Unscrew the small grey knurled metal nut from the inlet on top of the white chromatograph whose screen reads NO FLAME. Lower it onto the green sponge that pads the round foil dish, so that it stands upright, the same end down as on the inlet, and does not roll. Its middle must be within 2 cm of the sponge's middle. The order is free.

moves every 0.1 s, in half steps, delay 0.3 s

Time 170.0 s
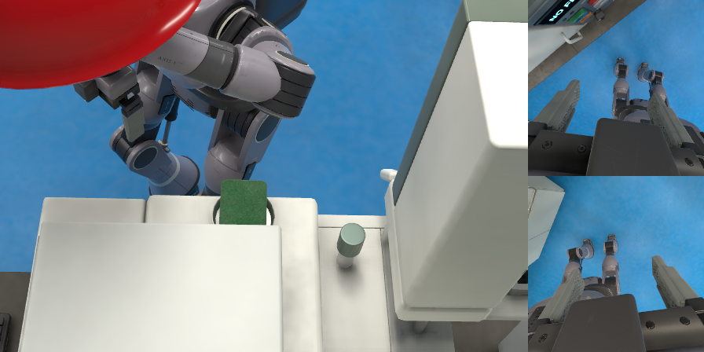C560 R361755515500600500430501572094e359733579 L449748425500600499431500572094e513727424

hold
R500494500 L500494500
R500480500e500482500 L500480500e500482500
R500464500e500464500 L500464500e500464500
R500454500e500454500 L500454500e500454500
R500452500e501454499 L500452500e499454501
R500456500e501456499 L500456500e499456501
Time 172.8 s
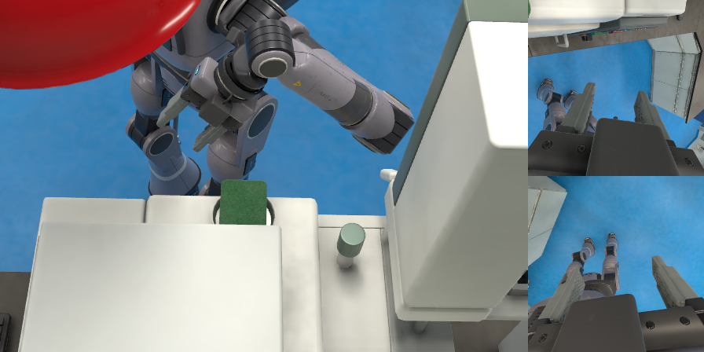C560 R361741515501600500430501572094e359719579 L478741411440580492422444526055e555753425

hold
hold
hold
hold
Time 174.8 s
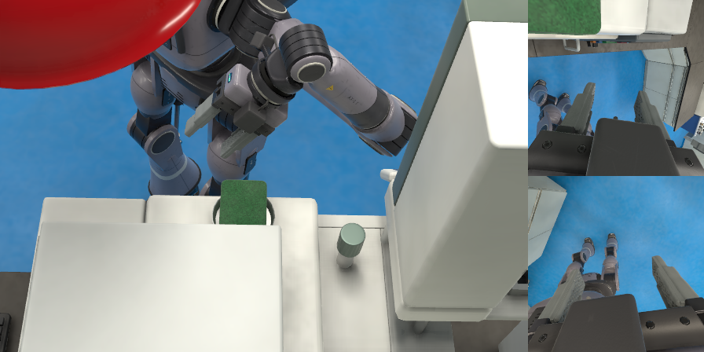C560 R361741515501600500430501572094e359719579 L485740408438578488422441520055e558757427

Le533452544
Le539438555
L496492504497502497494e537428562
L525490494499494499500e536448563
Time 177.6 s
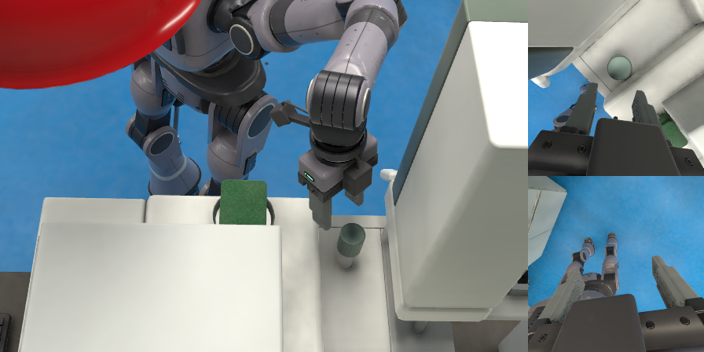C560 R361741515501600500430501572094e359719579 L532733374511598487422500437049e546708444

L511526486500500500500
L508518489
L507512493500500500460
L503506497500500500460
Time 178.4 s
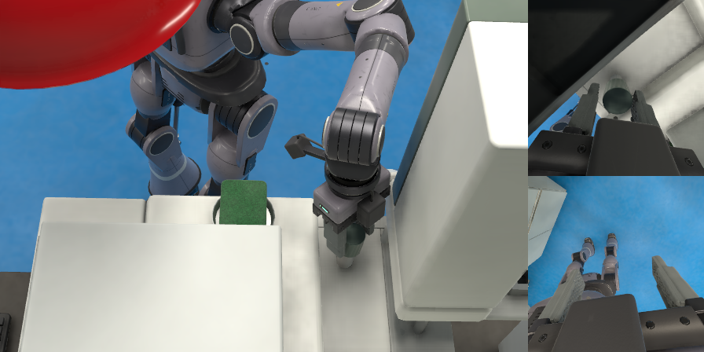C560 R361741515500600500430501572094e359719579 L537743368511599487422500437045e549714441

L501500501500496500500
L501498501500478500500
L500498500500454500500e476484496
L500498500500432500500
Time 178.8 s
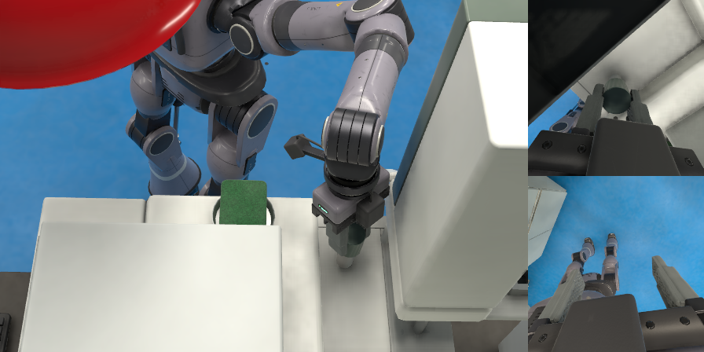C560 R361741515501600500430501572094e359719579 L536743368510599486422500437034e549714441

L501498499500420500500
L500498497500410500500
L500498497499404499500
L500498497499402499500
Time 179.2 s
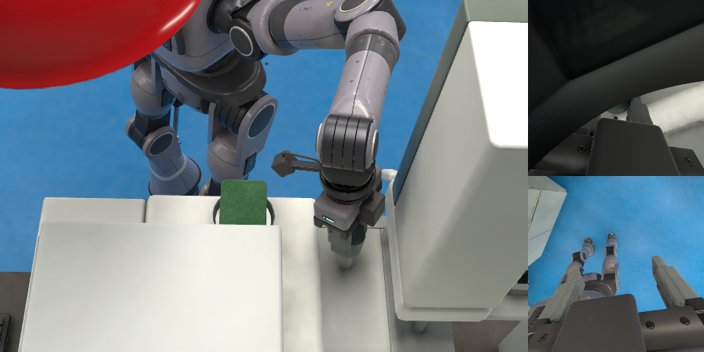C560 R361741515501600500430501572094e359719579 L536743368514599491450500414034e545711440

L501498496500404500500
R500500500 L501498496500410500500e457506469
L501498496500418497500
L501498496500430497500
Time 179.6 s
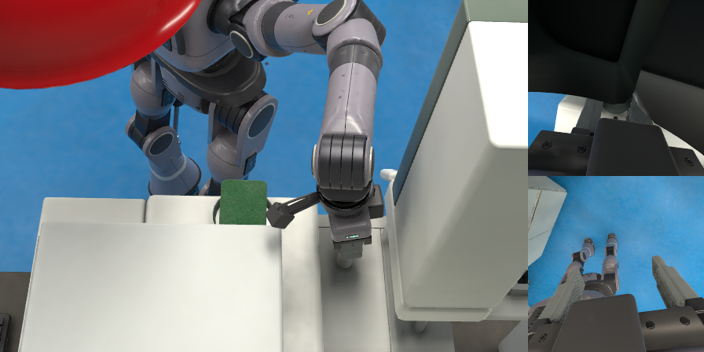C560 R361741515500600500430501572094e359719579 L536743368516599503518500402034e537710435

L501498496500444500500
L500498497500468500500
hold
hold
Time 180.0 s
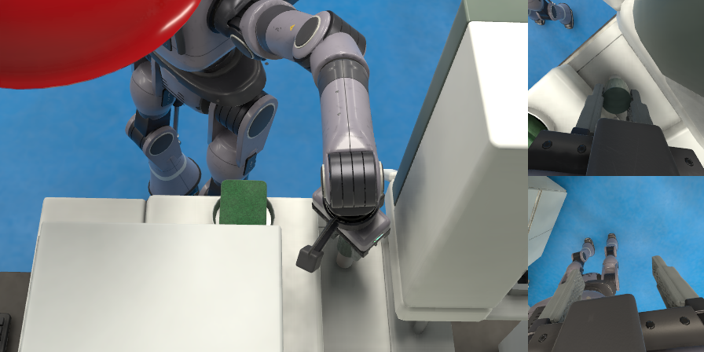C560 R361741515500600500430501572094e359719579 L537743367512598512569501428034e530712429

hold
L500500500500500500500
hold
hold
hold
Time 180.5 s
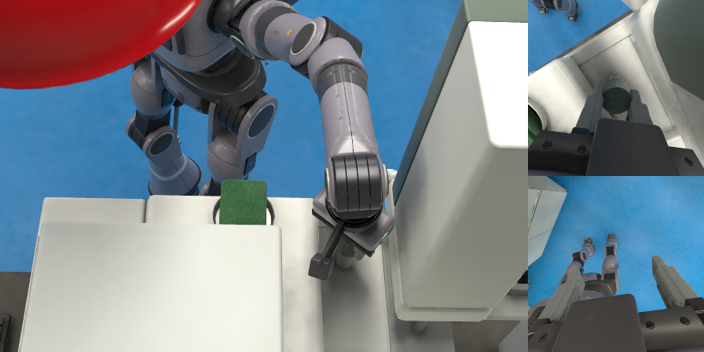C560 R361741515500600500430501572094e359719579 L537743367511598513576500435034e528714427

L499500499500500500514
L499500499500500500511
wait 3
L500500500
L501500501500510500500
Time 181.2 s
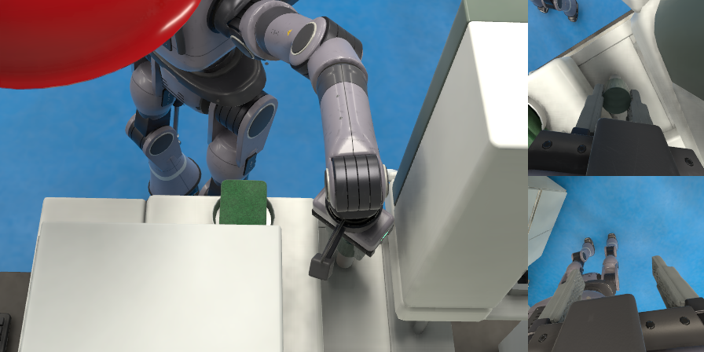C560 R361741515500600500430501572094e359719579 L537743367511598513576500435044e528714427

L500500500500532500500
L500498500500552500500
L499498501500568500500
L500498503500580500500
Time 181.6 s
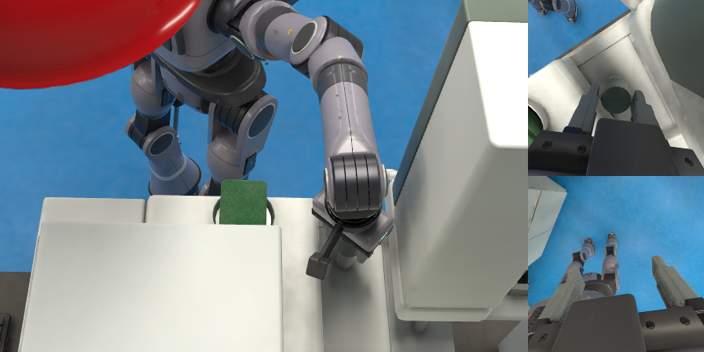C560 R361741515500600500430501572094e359719579 L537743367512598513572500431045e529713428

L500500503500590500500
L500502503500596500500e538492532
L500500503500596500500
L503498503500594500500
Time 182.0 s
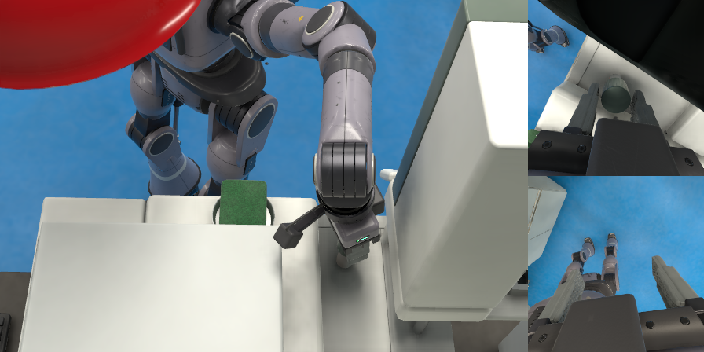C560 R361741515501600500430501572094e359719579 L536743367517598505527500404045e533711432

L503500503501590501500
L501502501501580501500
L501500501500566500500e527510513
L501500501500550500460
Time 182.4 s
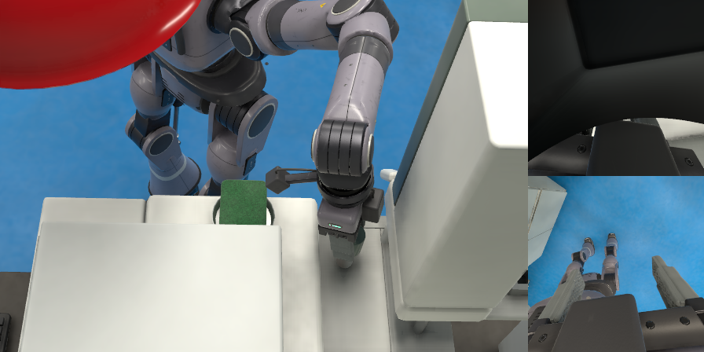C560 R361741515501600500430501572094e359719579 L537743368516598492457500410045e542711439

L501500501500526500460
L500500500500506500460
hold
L501500501501498499490
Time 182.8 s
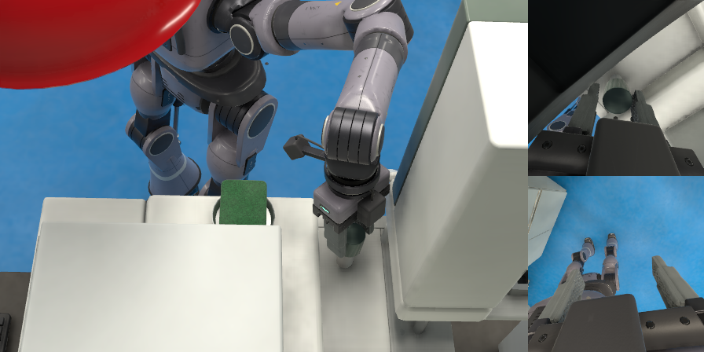C560 R361741515501600500430501572094e359719579 L537743368511598486422499437045e549713441

L501500501501500499490
L501500501501492499490
L501500501501470499500
L500500500501448499500
L500500500501430499500
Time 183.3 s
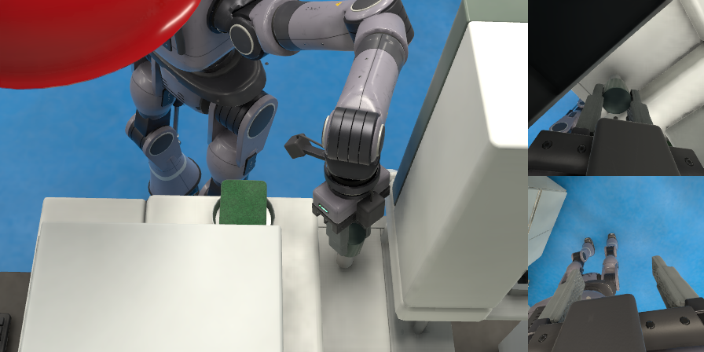C560 R361741515501600500430501572094e359719579 L537743368510598486422499437034e549714441

L500500500501420499500
L499500499501410499500e455486480
L500500497500404500500
L500500497500404500500
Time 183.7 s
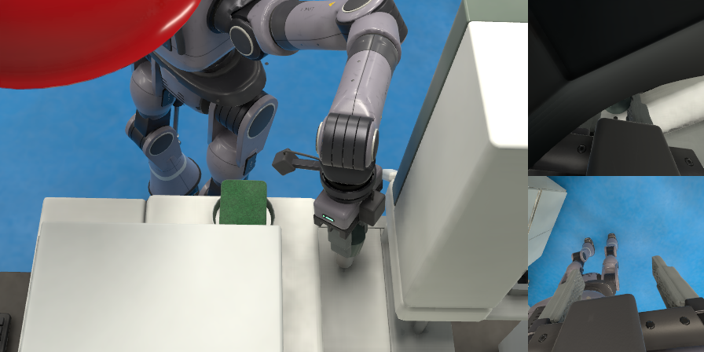C560 R361741515500600500430501572094e359719579 L536743368514599490448499415034e545712440

L500500497500406500500
L500500497500410500500
L500500497500422500500
L500500497500434500500
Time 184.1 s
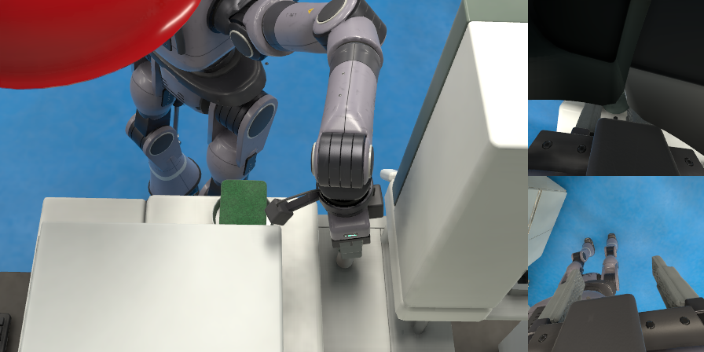C560 R361741515500600500430501572094e359719579 L537743368517599502514500401034e536710435

L500500497500450500514
L500500497500476500511
L500500497500494500500
hold
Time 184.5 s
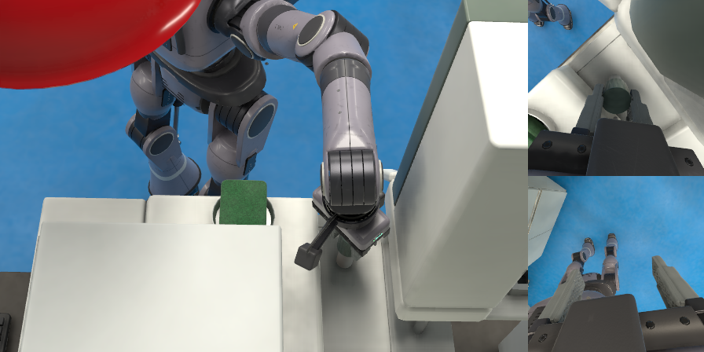C560 R361741515500600500430501572094e359719579 L537743367513599512568500426034e530713429

hold
hold
L499500501500510500500
L499500501500530500500
